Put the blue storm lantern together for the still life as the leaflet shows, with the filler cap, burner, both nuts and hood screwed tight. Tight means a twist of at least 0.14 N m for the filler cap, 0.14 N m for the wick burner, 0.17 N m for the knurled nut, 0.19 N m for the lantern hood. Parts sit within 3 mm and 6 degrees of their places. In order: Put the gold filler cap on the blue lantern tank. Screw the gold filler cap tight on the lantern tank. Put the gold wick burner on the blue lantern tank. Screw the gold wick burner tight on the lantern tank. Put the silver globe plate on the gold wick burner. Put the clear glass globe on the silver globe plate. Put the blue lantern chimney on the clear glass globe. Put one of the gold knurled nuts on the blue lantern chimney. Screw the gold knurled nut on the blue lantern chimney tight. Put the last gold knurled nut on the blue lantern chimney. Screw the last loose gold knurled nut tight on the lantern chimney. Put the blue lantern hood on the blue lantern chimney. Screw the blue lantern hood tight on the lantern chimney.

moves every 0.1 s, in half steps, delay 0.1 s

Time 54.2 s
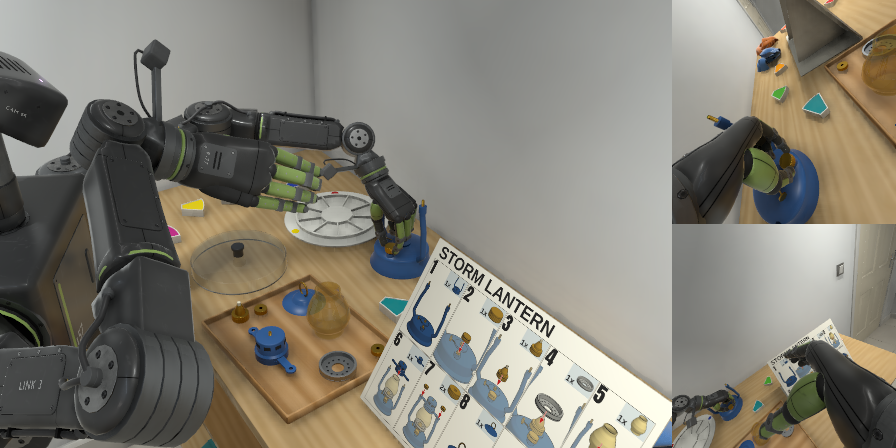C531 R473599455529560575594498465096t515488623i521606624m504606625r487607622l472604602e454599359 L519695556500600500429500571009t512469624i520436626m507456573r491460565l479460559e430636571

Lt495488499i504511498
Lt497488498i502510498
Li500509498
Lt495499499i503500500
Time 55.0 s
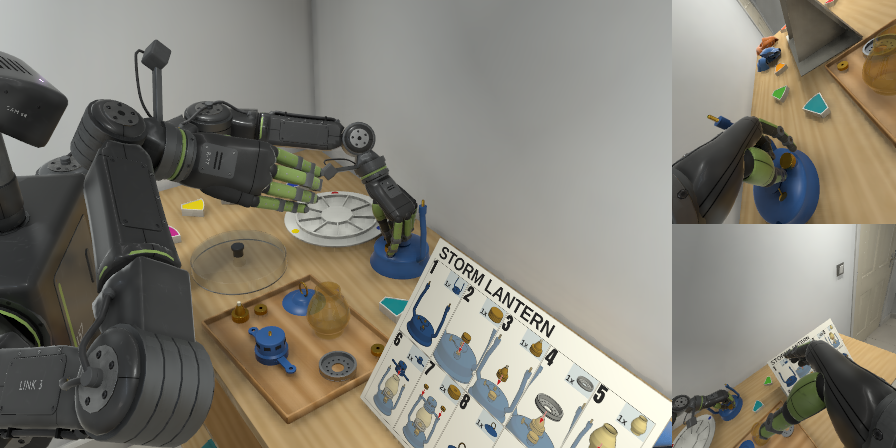C531 R473599455529560575594498465096t515488623i521606624m504606625r487607622l472604602e454599359 L519695556500600500429500571006t498467624i531438626m507456573r491460565l479460559e431636571

Lt516507500i485494500
Lt513503499i489498500
Lt507497499i494503499
Lt502492499i499508499
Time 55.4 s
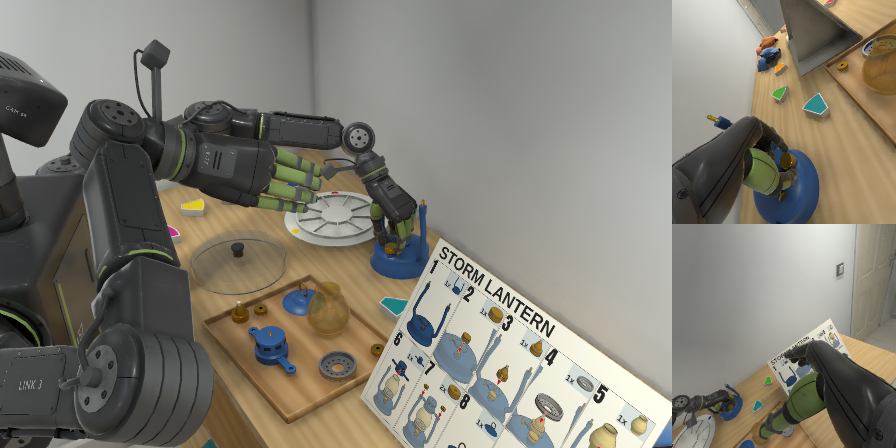C531 R473599455529560575594498465096t515488623i521606624m504606625r487607622l472604602e454599359 L519695556500600500429500571016t516474624i516431626m507456573r491460565l479460559e431636571

Lt501490498i501511498
Lt498492499
hold
Lt496493498i503509498
Lt495492498i504509498
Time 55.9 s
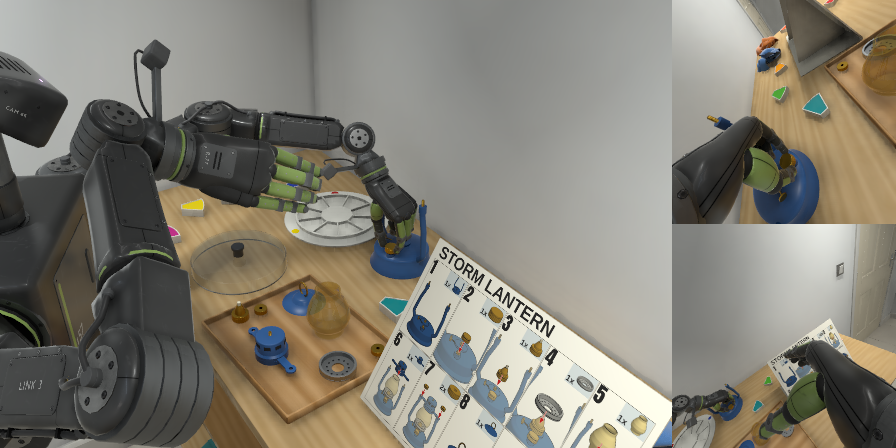C531 R473599455529560575594498465096t515488623i521606624m504606625r487607622l472604602e454599359 L519695555500600500429500571010t515470624i516435625m507456573r491460565l479460559e431636571

Lt494491498i505510498
Lt494490499i505510498
Lt495489499i505511498
Lt497488499i504511498
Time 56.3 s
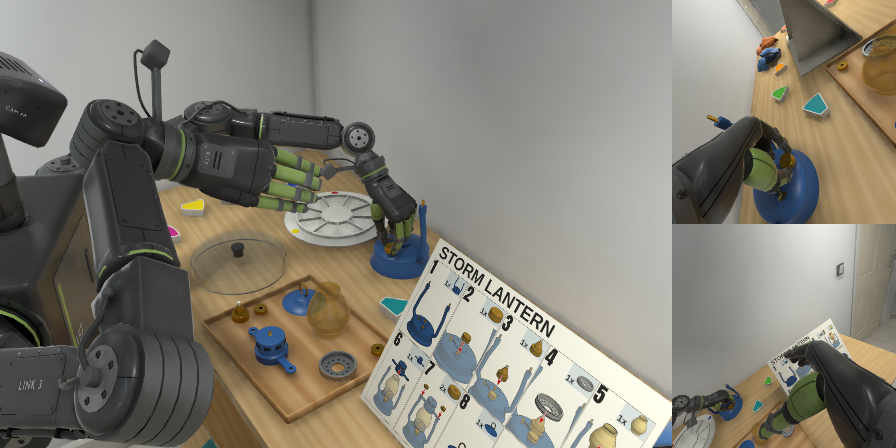C531 R473599455529560575594498465096t515488623i521606624m504606625r487607622l472604602e454599360 L519695556500600500429500571006t507468624i524438626m507456573r491460565l479460559e430636571

Lt499488498
Lt496497499i503501500
Lt495501499i504498500
Li504497500
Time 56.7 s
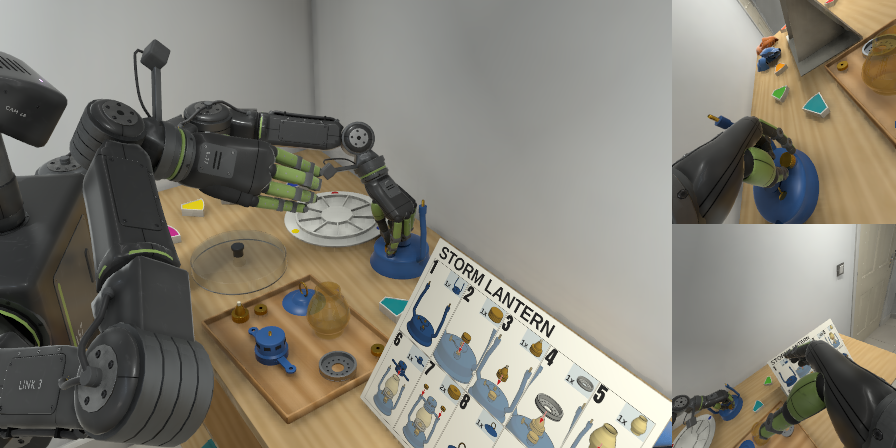C531 R473599455529560575594498465096t515488623i521606624m504606625r487607622l472604602e454599359 L519695556500600500429500571002t501465624i529441626m507456573r491460565l479460559e430636571

Lt501505500i500494500
Lt508508500i492492500
Lt515508500i486493500
Lt515505500i486496500
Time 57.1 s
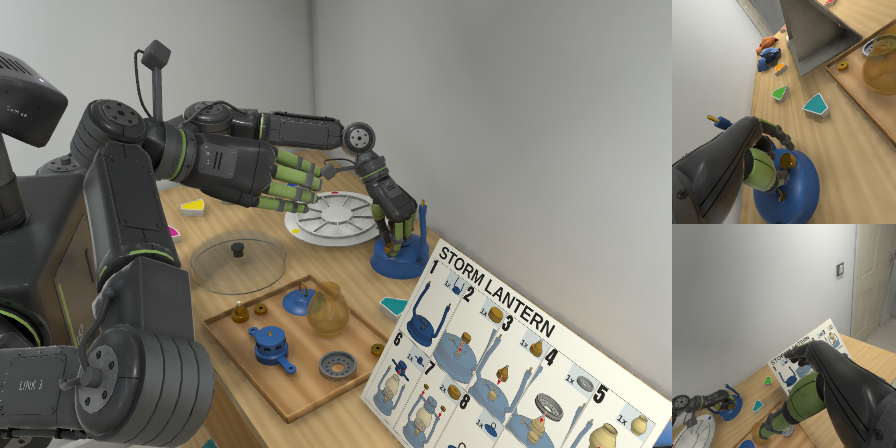C531 R473599455529560575594498465096t515488623i521606624m504606625r487607622l472604602e454599359 L519695556500600500429500571012t504471624i526433626m507456573r491460565l479460559e431636571

L498498499t510500499i492501499
Lt504494499i497506499
Lt501490499i501510499
Lt498491499i501510499
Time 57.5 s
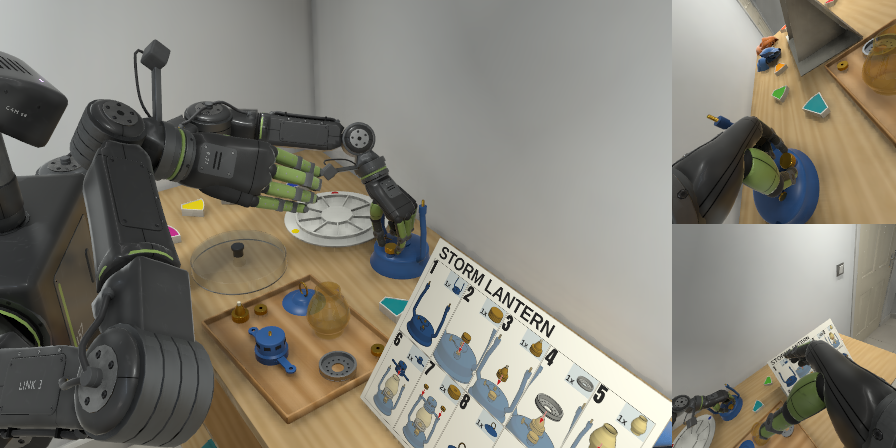C531 R473599455529560575594498465096t515488623i521606624m504606625r487607622l472604602e454599359 L519696556500600500429500571011t517471623i515433625m507456573r491460565l479460559e431636571

hold
Lt497493498i502509498
Lt496492498i504509497
Lt494491498i505509497
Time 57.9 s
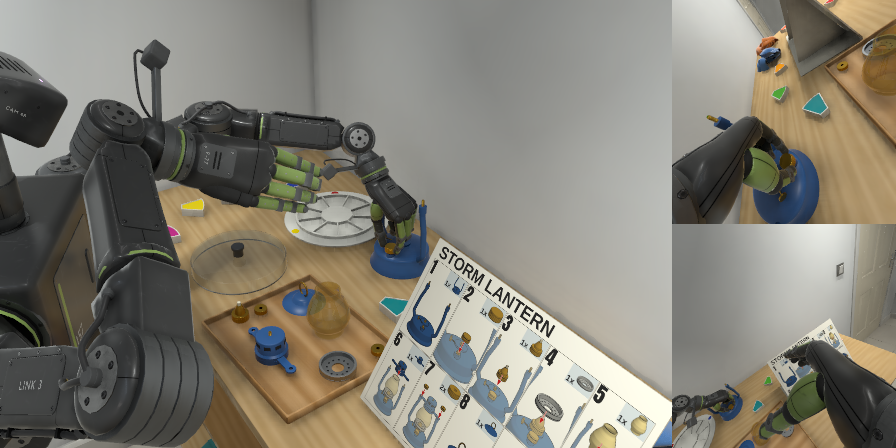C531 R473599455529560575594498465096t515488623i521606624m504606625r487607622l472604602e454599359 L519695555500600500429500571009t515470624i516435626m507456573r491460565l479460559e431636571

Lt494490498i506510497
Lt495489498i505510498
Lt496488499i503511498
Li501511498
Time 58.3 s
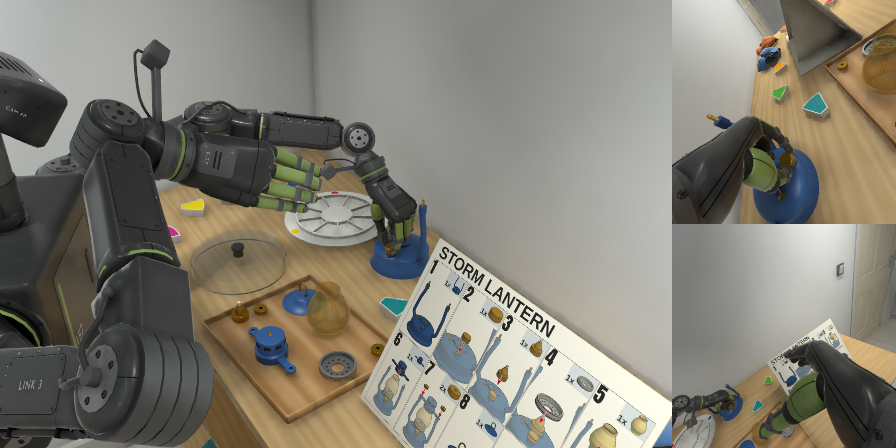C531 R473599455529560575594498465096t515488623i521606624m504606625r487607622l472604602e454599360 L519696556500600500429500571005t506467624i526439626m507456573r491460565l479460559e430636571

Lt496497500i503503500
Lt495499499i504500500
Lt494501499i504498500
Lt498503500i501496500
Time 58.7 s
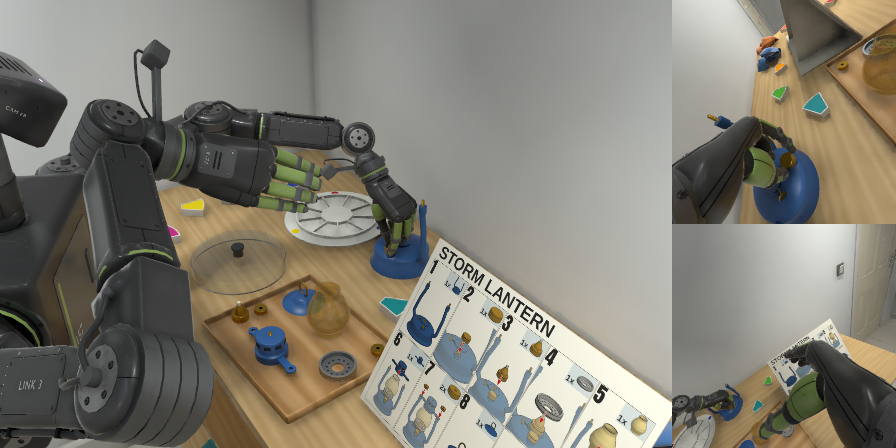C531 R473599455529560575594498465096t515488623i521606624m504606625r487607622l472604602e454599359 L519696556500600500429500571003t500466624i530440626m507456573r491460565l479460559e431636571

Lt505507500i495493500
Lt513508500i488492500
Lt516506500i485494500
Lt512502500i490498500
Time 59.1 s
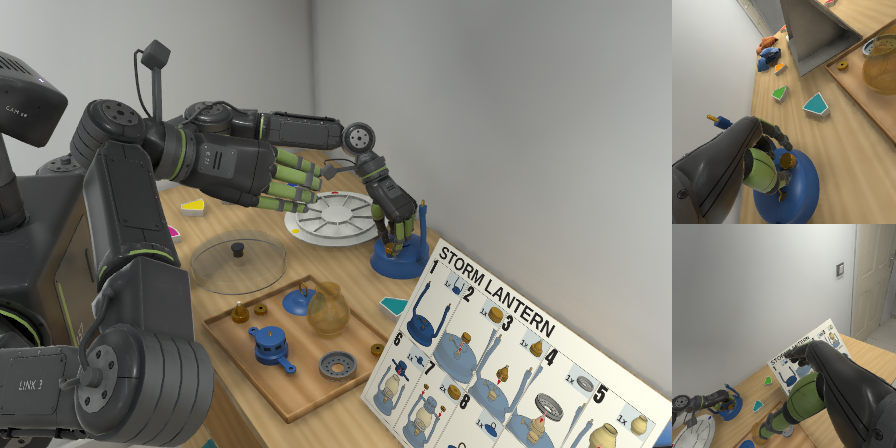C531 R473599455529560575594498465096t515488623i521606624m504606625r487607622l472604602e454599359 L519696556500600500429500571014t508473624i522432626m507456573r491460565l479460559e431636571

Lt506496499i495504499
Lt502491499i500509499
Lt501490498i501511498
Lt498492499
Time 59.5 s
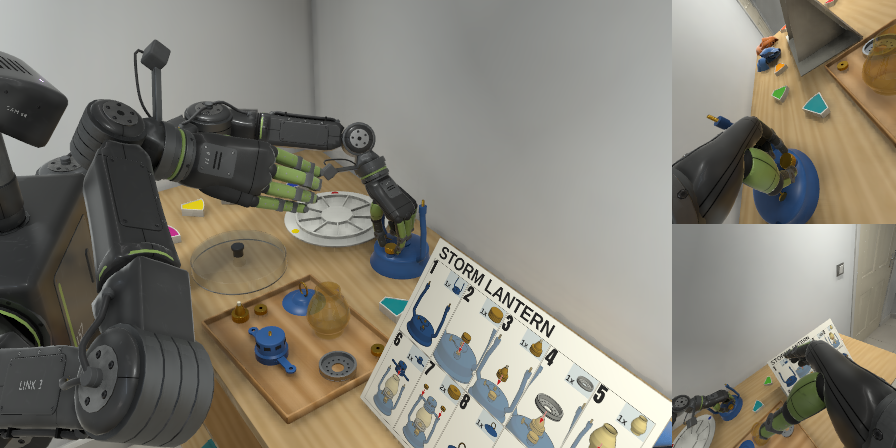C531 R473599455529560575594498465096t515488623i521606624m504606625r487607622l472604602e454599359 L519696556500600500429500571010t517470624i515434626m507456573r491460565l479460559e431636571

Lt497493498i502509498
Lt496493498i503509498
Lt495492498i505509498
Lt495491499i506510498
Lt494490499i505511498
